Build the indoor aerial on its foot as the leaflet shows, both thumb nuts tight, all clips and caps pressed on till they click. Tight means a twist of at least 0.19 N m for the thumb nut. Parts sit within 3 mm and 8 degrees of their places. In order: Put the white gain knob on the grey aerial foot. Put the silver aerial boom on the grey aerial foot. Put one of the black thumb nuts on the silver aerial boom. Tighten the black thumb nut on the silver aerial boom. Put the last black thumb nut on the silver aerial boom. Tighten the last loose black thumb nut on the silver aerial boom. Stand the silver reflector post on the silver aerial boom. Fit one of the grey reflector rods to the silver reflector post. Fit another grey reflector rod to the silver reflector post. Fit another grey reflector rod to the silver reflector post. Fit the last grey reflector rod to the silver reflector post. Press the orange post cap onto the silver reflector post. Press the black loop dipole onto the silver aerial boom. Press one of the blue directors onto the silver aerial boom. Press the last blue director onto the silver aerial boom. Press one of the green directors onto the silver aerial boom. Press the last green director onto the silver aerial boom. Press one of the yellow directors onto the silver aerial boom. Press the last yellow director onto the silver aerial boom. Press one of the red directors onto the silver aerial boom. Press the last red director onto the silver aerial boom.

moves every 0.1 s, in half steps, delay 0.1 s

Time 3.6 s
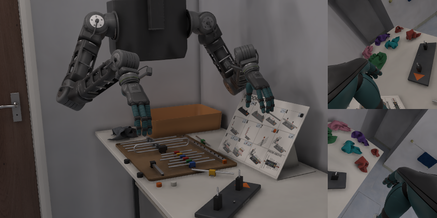C512 R478582554500600500535500406096t515488623i521606624m504606625r487607622e407569635 L582585628500600500465500594096t515512623i521394624m504394625r487393622e581576733

hold
L490494503498504502500
L471484509495510506500
L456472514489524511500
L446468519480540516500
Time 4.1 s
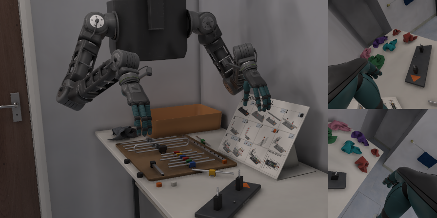C512 R477582554500600500535500406096t515488623i521606624m504606625r487607622e407569635 L576582629495600496473503596096t515512623i521394624m504394625r487393622e581576736

L444466521474552520500
L444466521470558521500
L446466519464558521500e493490556
L450470519460558518500e485492551
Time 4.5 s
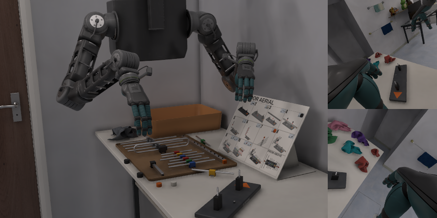C512 R478582554500600500535500406096t515488623i521606624m504606625r487607622e407569635 L564575633477595480511523597096t515512623i521394624m504394625r487393622e581574747

L450470519456556516500e482496542
L450470519455554514500e481500530
L444472519451550511500e474508518
L440470520449548509500e465514507
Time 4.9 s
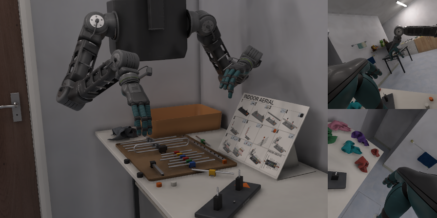C512 R478582554500600500535500406096t515488623i521606624m504606625r487607622e407569635 L552568637458583463542554573096t515512623i521394624m504394625r487393622e576573754

L440472520455540506500
L442474517468530503500
L459484512482516500500
L481492506492506499500
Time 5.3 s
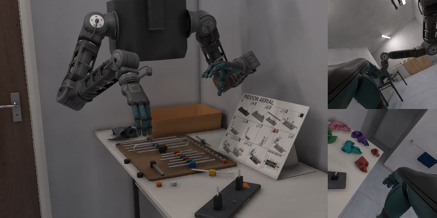C512 R478582554500600500535500406096t515488623i521606624m504606625r487607622e407569635 L541562640447571454554570547096t515512623i521394624m504394625r487393622e571576754

hold
hold
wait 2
Ri501500500r500489501
Ri502500500m501500500r500458494
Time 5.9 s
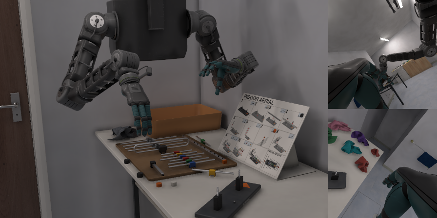C512 R478582554500600500535500406096t515488623i521606624m504606625r487606622e407569635 L540562640447571454554571546096t515512623i521394624m504394625r487393622e570576754

Ri502500500m502500500r502437467
Rr503452448
hold
Rr501497481
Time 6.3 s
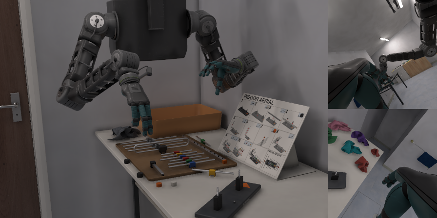C512 R478582554500600500535500406096t515488623i523605624m506606625r490540574e407569635 L540562640447571454554571546096t515512623i521394624m504394625r487393622e570576754

Rr500499493
Rr500500495
R500492500r500501497
R500478500
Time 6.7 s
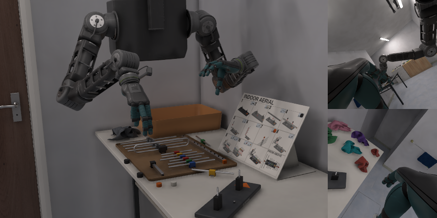C512 R478581554500600500535500406096t515488623i523606624m506606625r490540566e407568635 L540562640447571454554571546096t515512623i521394624m504394625r487393622e570576754

R500468500
R500462498
R500472498
R500486500
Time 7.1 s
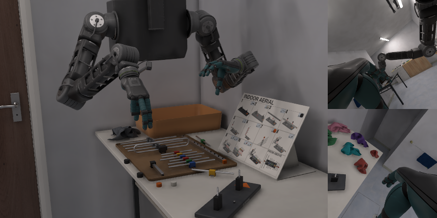C512 R478575554500600500535500406096t515488623i523606624m506606625r490540566e408567632 L540562640447571454554571546096t515512623i521394624m504394625r487393622e570576754

hold
hold
hold
B500500502
B500499507
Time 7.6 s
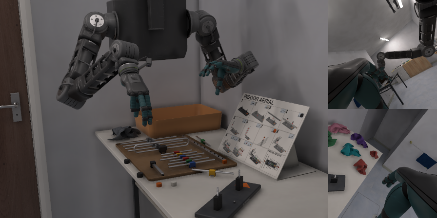C512 R478574554500600500535500406096t515488623i523606624m506606625r490540566e408567632 L540562640447571454554571546096t515512623i521394624m504394625r487393622e570576754

B500497515
B500496524
B500495532
L500500500 B500494539
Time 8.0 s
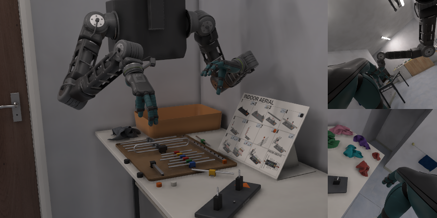C512 R487574554500600500541500409096t515488623i523606624m506606625r490540566e412567627 L543562644450571450551571549096t515512623i521394624m504394625r487393622e566576759

B500492545
B499491552
B498490558
B498489564
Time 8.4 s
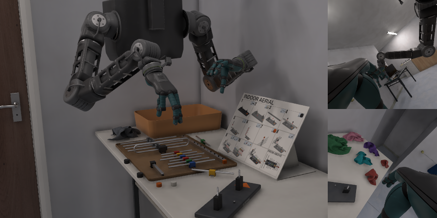C512 R507574555500600500554500416096t515488623i523606624m506606625r490540566e422567617 L549562653458571444543571556096t515512623i521394624m504394625r487393622e555576771

B498488569
B497486574
B495485578
B494485581
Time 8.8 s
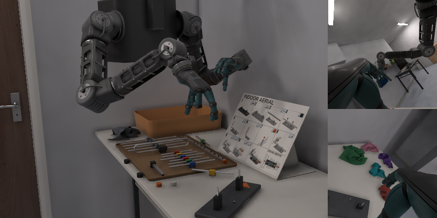C512 R534574564500600500571500430096t515488623i523606624m506606625r490540566e438567606 L555562668471571436530571564096t515512623i521394624m504394625r487393622e535576784

B493485583
B492485585
B491485586
B491486586
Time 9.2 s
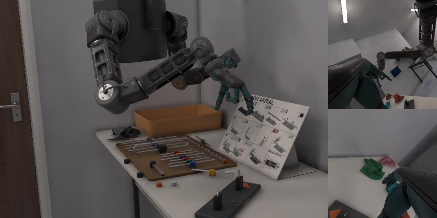C512 R561574581500600500586500449096t515488623i523606624m506606625r490540566e458567599 L556562688487571431513571570096t515512623i521394624m504394625r487393622e508576795

B490486586
B488487585
B487489583
B488490580
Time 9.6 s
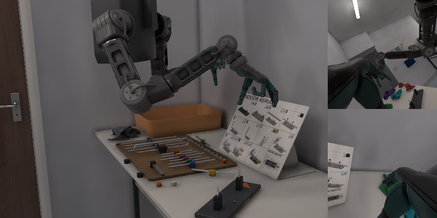C512 R580574604500600500595500469096t515488623i523606624m506606625r490540566e479567598 L552562706503571429498571571096t515512623i521394624m504394625r487393622e478576801

B489490577
B489492573
B489494568
B489495562
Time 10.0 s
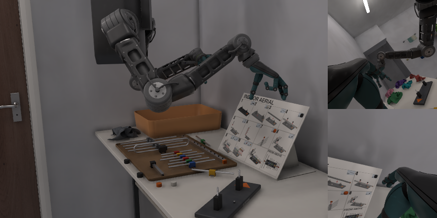C512 R594574631500600500600500491096t515488623i523606624m506606625r490540566e495567603 L544562725518571432482571568096t515512623i521394624m504394625r487393622e451576801

B490496557
B492496551
B493497544
B494498537
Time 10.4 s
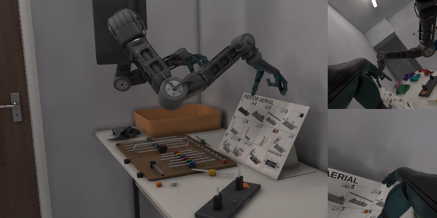C512 R600574654500600500600500507096t515488623i523606624m506606625r490540566e506567610 L535562738529571436471571565096t515512623i521394624m504394625r487393622e432576799

B495499529
B497499522
B498499514
hold
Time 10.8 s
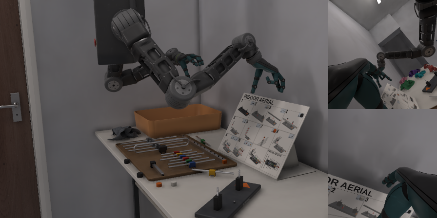C512 R601574665500600500599500515096t515488623i523606624m506606625r490540566e511567614 L530562744534571438466571562096t515512623i521394624m504394625r487393622e424576797

hold
hold
hold
hold
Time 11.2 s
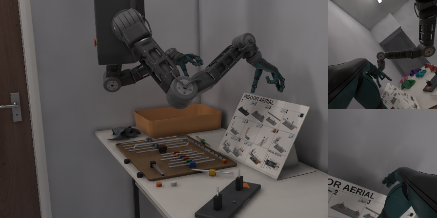C512 R601574666500600500599500516096t515488623i523606624m506606625r490540566e511567614 L530562744534571438466571562096t515512623i521394624m504394625r487393622e424576797

hold
R500472500
R500442500
R502426500
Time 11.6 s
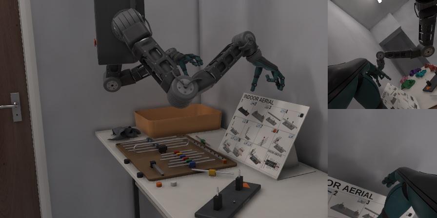C512 R601566666500600500599500516096t515488623i523606624m506606625r490540566e513565614 L530562744534571438466571562096t515512623i521394624m504394625r487393622e424576797

R502432500
R500458500
R500484500
hold
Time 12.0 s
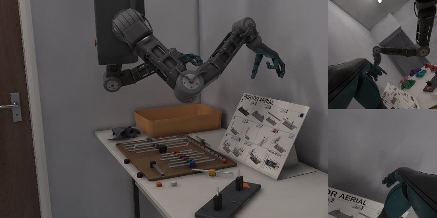C512 R601559666500600500599500516096t515488623i523606624m506606625r490540566e517562615 L530562744534571438466571562096t515512623i521394624m504394625r487393622e424576797

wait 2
R498502500
R494508499502498502500
R490516499502494504500
R484522497504490504500e482516500
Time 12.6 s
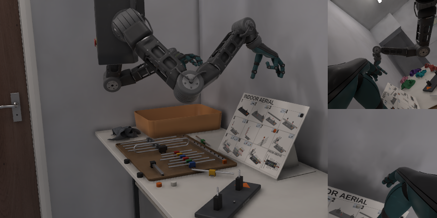C512 R601560666499600501599501517096t515488623i523606624m506606625r490540566e516563615 L530562744534571438466571562096t515512623i521394624m504394625r487393622e424576797

R478528496505488507500e474524504
R470536495505486507500e466528503
R467542493507484509500e460530500
R459548490509482509500e454532500
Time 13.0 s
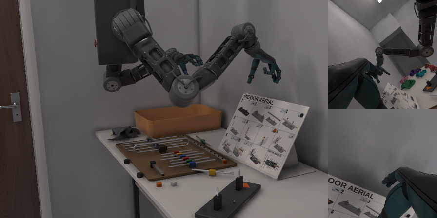C512 R595567665495600504596504526096t515488623i523606624m506606625r490540566e510568615 L530562744534571438466571562096t515512623i521394624m504394625r487393622e424576797

R453550488509482509500e446534499
R448552481509480507500e438534498
R444554477511480507500e430534497
R438558472511480507500e422532497
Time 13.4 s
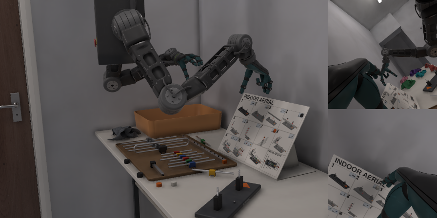C512 R585577662488599510591507540096t515488623i523606624m506606625r490540566e496576614 L530562744534571438466571562096t515512623i521394624m504394625r487393622e424576797

R433556466512480505500e416528496
R427556461512482503500e408526495
R424554455512482501500e402520495
R420550450512484499500e400514495
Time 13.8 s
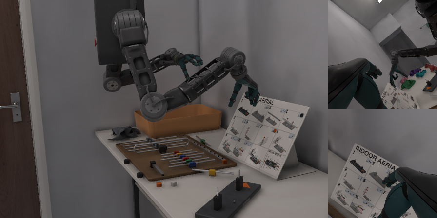C512 R568591654484597517584504554096t515488623i523606624m506606625r490540566e477581614 L530562744534571438466571562096t515512623i521394624m504394625r487393622e424576797

R417546444510486497500e396506494
R413542442506488497500e394498494
R411536437505488494500e394490494
R410530435503490492500e396482494
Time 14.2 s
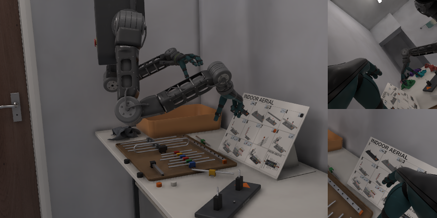C512 R553599643485597521579499561096t515488623i523606624m506606625r490540566e455581612 L530562744534571438466571562096t515512623i521394624m504394625r487393622e424576797

R410524433499490492500e398474494
R410516435497492492500
R413510438495492491500
R415504438493492493500
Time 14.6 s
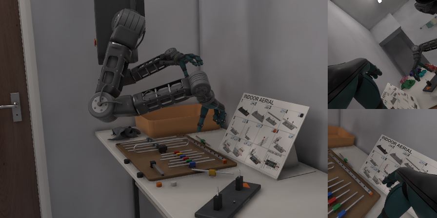C512 R532604628491598519574494567096t515488623i523606624m506606625r490540566e433574612 L530562744534571438466571562096t515512623i521394624m504394625r487393622e424576797

R421498440491492493500e420454493
R425494445489492493500e427450491
R430490449489492493500e434448496
R438486456488492495500e442450499
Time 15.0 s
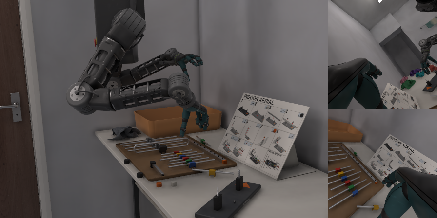C512 R517603617495599512570495571096t515488623i523606624m506606625r490540566e417564611 L530562744534571438466571562096t515512623i521394624m504394625r487393622e424576797

R445484461488492495500e450452497
R453484465490492495500e458458498
R459486470492494497500e466462499
R466488477492494497500e474468502
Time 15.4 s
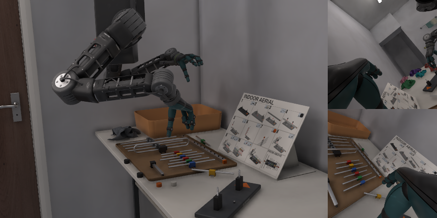C512 R505599607499600504566498575096t515488623i523606624m506606625r490540566e408555611 L530562744534571438466571562096t515512623i521394624m504394625r487393622e424576797

R475490484494494499500e478476500
R483492488496496500500e486482499
R491494493496498500500e492488497
hold
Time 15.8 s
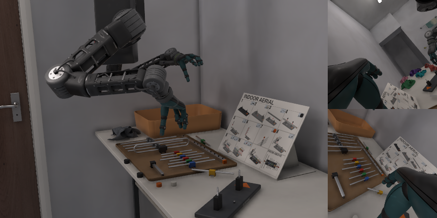C512 R501598605500600500564500577096t515488623i523606624m506606625r490540566e404551611 L530562744534571438466571562096t515512623i521394624m504394625r487393622e424576797

hold
hold
R500524500t500510501i500486501m500489500
R500554498t500512501i500485501m500488500
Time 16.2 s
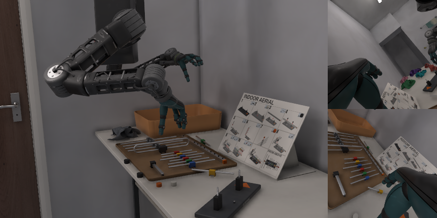C512 R501598604500600500564500577096t515488623i523605625m506606625r490540566e404551611 L530562744534571438466571562096t515512623i521394624m504394625r487393622e424576797

R500588498t500514501i500488500m500488500
R500612500t500512500i501489500m500488500
R498628500t500512500i501488500m500488500
R498632500t500512500i500488500m500488500
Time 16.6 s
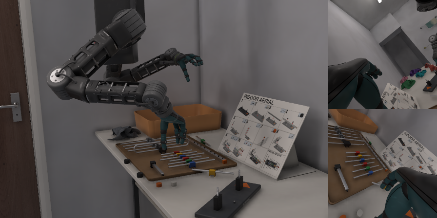C512 R501621604500600500564500577062t515508624i524583626m506586625r490540566e407556614 L530562744534571438466571562096t515512623i521394624m504394625r487393622e424576797

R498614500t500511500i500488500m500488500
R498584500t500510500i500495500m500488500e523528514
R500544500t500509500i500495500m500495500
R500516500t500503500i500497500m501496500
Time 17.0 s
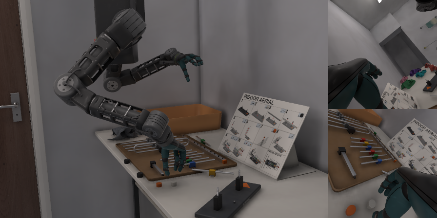C512 R501639604500600500564500577038t515520625i524573626m506573625r490540566e412562617 L530562744534571438466571562096t515512623i521394624m504394625r487393622e424576797

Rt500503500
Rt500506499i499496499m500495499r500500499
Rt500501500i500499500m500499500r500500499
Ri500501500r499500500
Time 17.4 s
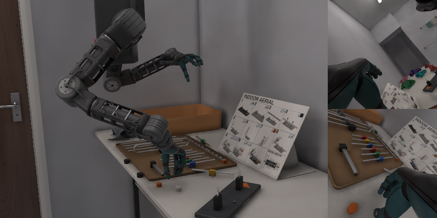C512 R501640604500600500564500577028t515526624i523568625m506569625r490540566e412562617 L530562744534571438466571562096t515512623i521394624m504394625r487393622e424576797

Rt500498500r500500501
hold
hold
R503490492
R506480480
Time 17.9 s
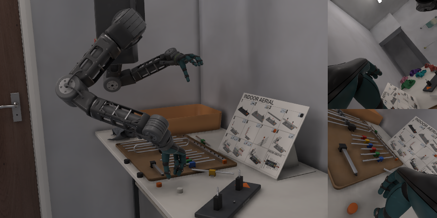C512 R501640604500600500564500577031t515524624i524570625m507570625r490540566e412562616 L530562744534571438466571562096t515512623i521394624m504394625r487393622e424576797

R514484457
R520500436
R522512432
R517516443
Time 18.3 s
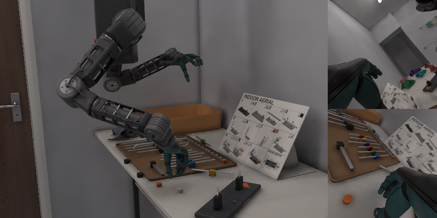C512 R504638594500600500564500577031t515524624i524570625m507570625r490540566e417563609 L530562744534571438466571562096t515512623i521394624m504394625r487393622e424576797

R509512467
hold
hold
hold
